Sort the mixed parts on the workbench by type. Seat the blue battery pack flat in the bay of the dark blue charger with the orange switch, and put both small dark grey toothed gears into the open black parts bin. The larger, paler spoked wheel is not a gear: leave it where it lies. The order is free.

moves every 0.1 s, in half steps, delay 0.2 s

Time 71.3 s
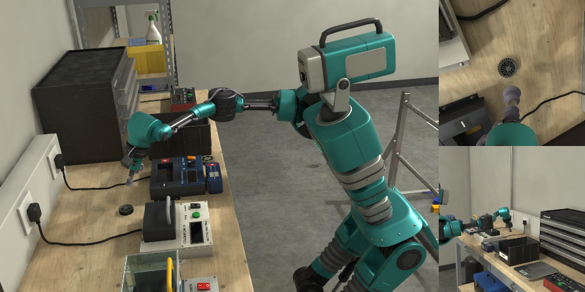C528 R424664500466593486408464487040e494626554

hold
hold
hold
hold
R490528498502500501460
R482554495
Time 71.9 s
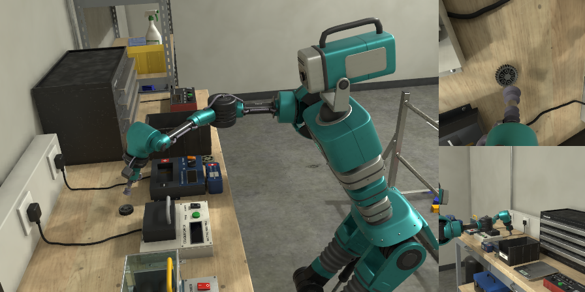C528 R423667500464592485409462485040e494628554

R486554492
R495538497501500498500
R510520497502500494500
R524508497504500488500
R533504499506500485500
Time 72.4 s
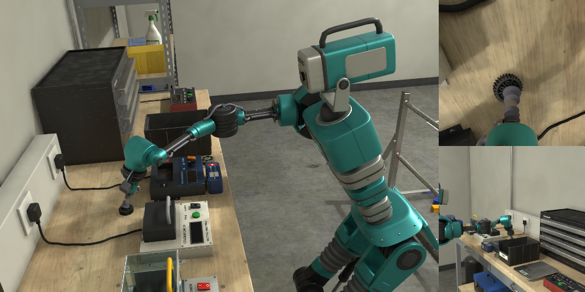C528 R421678499466593487408464484000e495634548

R536504501507500483500e499488502
R538504498508500481500
R538506498509500480500
R536506498507500480500
R528504498506500485500
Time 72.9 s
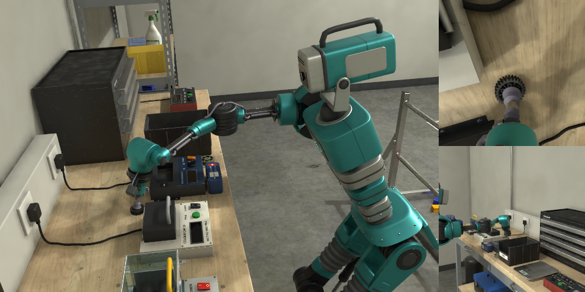C528 R431679498482598493403481483000e495632547

R517506500
R507508500
R502508501
hold
hold
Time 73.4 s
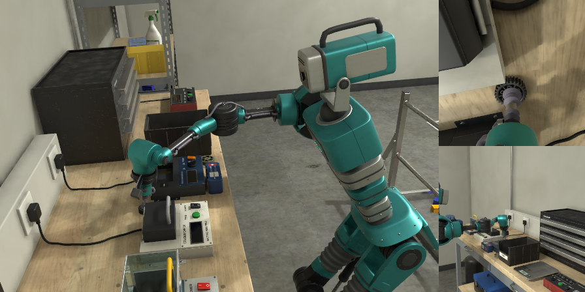C528 R435680498489599496402488482000e495632547

R500502500
R503476502498506499500
R506442509498512499500
R511424532498520499500
R518426559498530496500e498454572
R519444577498532496500
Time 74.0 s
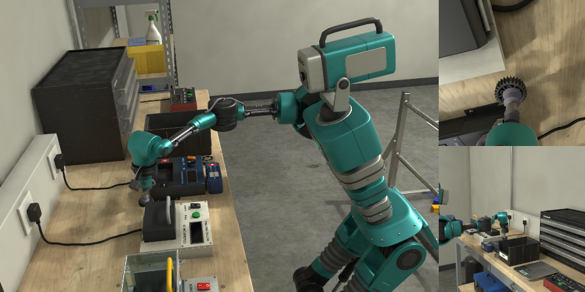C528 R436670501489599496401489491000e494627553

R517462580498526496500
R510480551500516497500
hold
hold
hold
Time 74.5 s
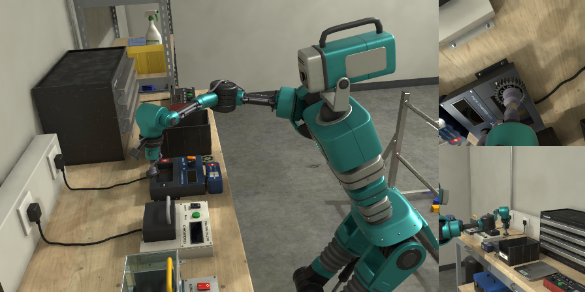C528 R440660516491599497401491511000e495622569

R502470504498510499500
R505440511498518499500
R510432534500524497500
R515440562500528497500e514466546
R520460587498530496500e523474575
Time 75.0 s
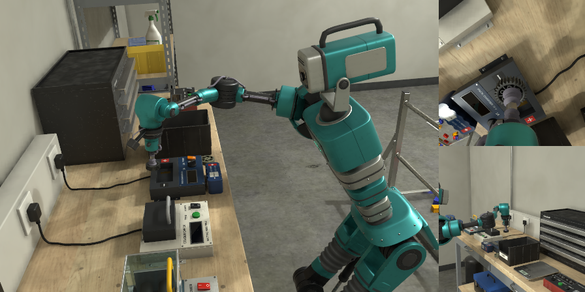C528 R441650519491600497403492523000e497617571

R524478602498530496500
R523488607501530496500
R520492604501530496500
R520494600499530494500
R524496598501530496500
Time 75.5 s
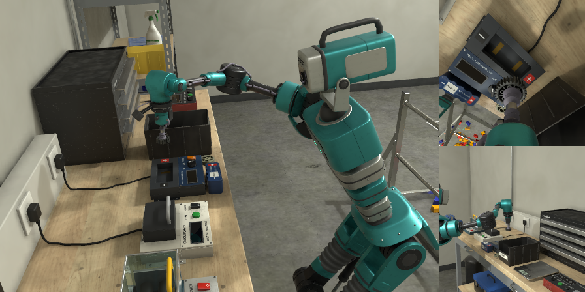C528 R447644546493600498413495550000e505614593

R526496596501530496500e541500560
R524494595501530496500e541498553
R524496598501530496500e542506551
R529502601501530496500e545512551
R528510600501530498500e550510550
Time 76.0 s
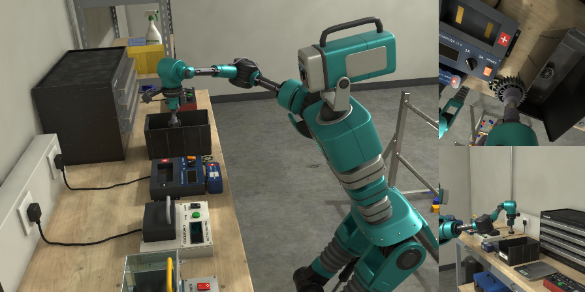C528 R455643574497600499431498573000e517616610

R526528592502530497500
R519552574502530497500
R510576556501530498500
R503592531500528500500
R499600512500522500500
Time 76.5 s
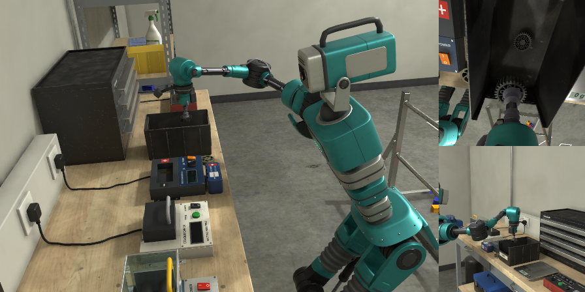C528 R461653596499600501455499589000e528622621

R498594503500512500500
R496582499
R498558499
R500534500
R500514500
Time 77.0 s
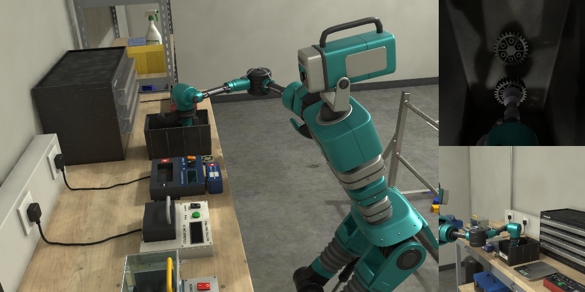C528 R460677598500600501465499594000e529630622

R500504500
hold
hold
R500498500500500500530
hold
hold
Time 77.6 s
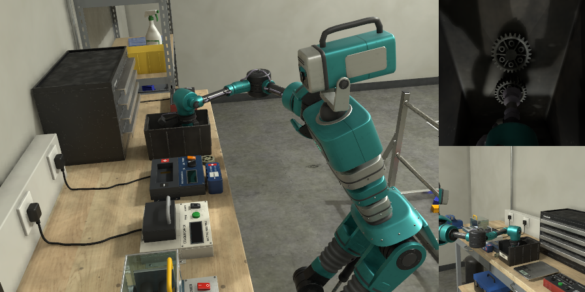C528 R460679598499600501465499594000e529630622

hold
hold
hold
R500496500
R503472500e502486501
R503444500e500478500
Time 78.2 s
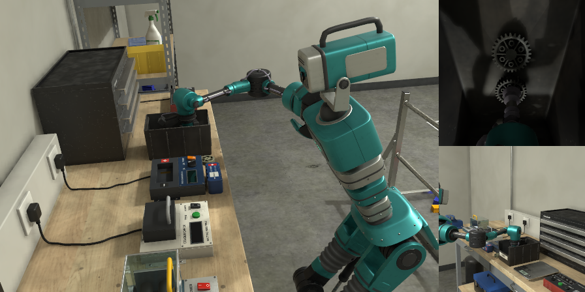C528 R460678598499600501465499594040e529630622

R501416498e501474498
R499398494e495470494
R504396481e489468492
R512406462e488468486
R525432437
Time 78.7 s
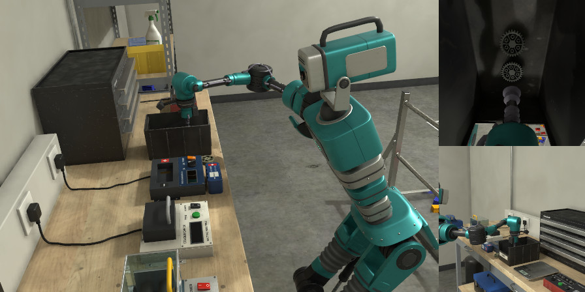C528 R461658597499600501465499594040e528622621

R534468414
R538500404
R540520401
R540530401e477496481
R537532402e473492476
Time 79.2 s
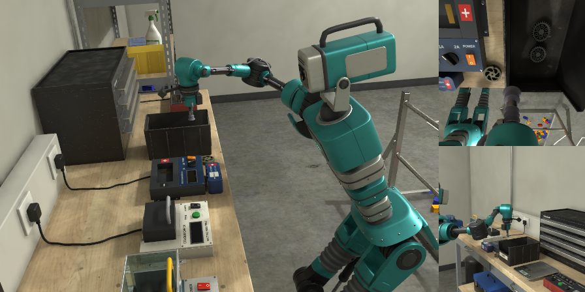C528 R469647576499600501465498594040e525619618

R538532400e467492470
R538532400
R536532403
R534530409
R528526422
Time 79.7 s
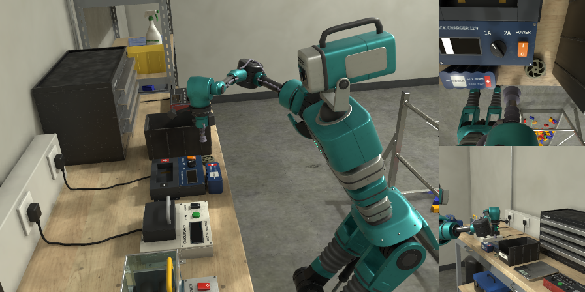C528 R479655548499600501465498594040e515617609

R522520437
R511510464
R504502488
hold
hold
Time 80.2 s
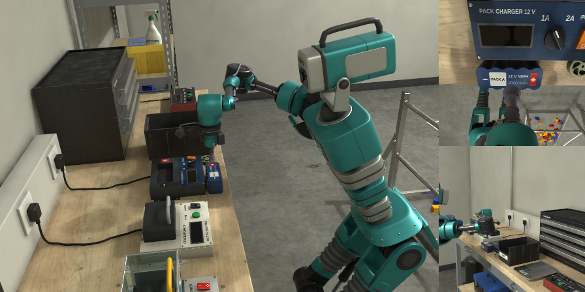C528 R485660532499600501465499594040e509618600

R500522500500500500460
R502540501
R503542500e499512502
R504534498
R502524497
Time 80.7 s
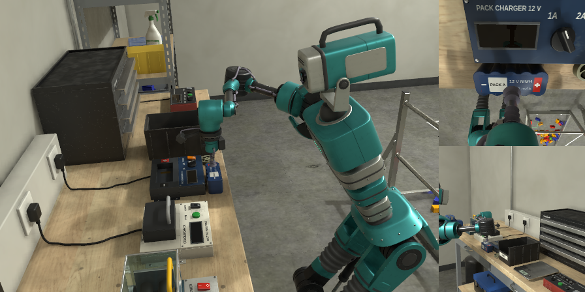C528 R485667532499600501465499594000e508620601

R503518500
hold
R503510500
hold
R503508500
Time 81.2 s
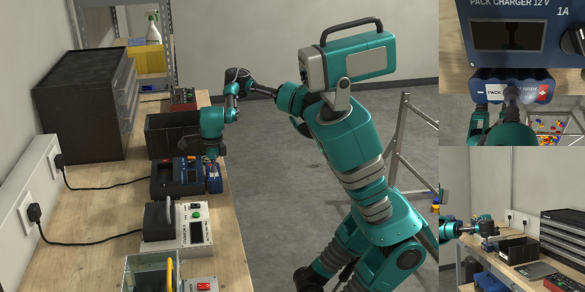C528 R485670531499600501465499594000e508622601

R501500498
R501492498
R498476499
R497458500
R500448500
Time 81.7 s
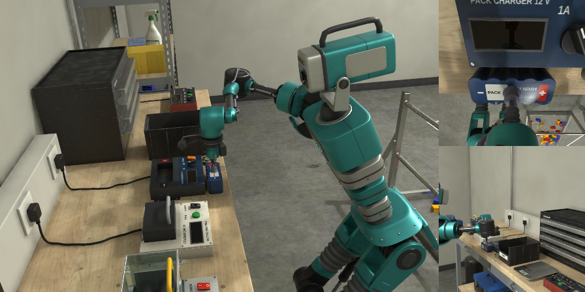C528 R485669531500600501465499594000e508621600

R501444498
R501460498
hold
hold
hold
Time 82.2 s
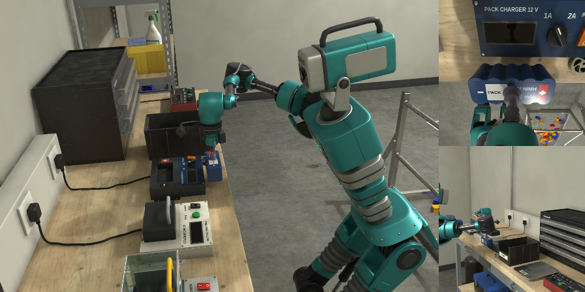C528 R485659531499600501465499594000e509617600

R493460503
R478430507
R446440511
R415468514e487492476
R399492515e482500470
R395506514e480508466
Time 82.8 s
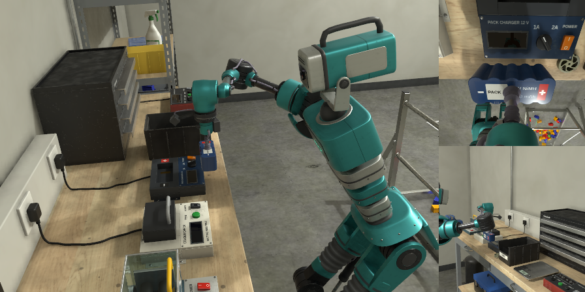C528 R477648533500600501465499594000e508613597

R390512514e473510454
R394518511e473510447
R425534509
R459546506
R484530506
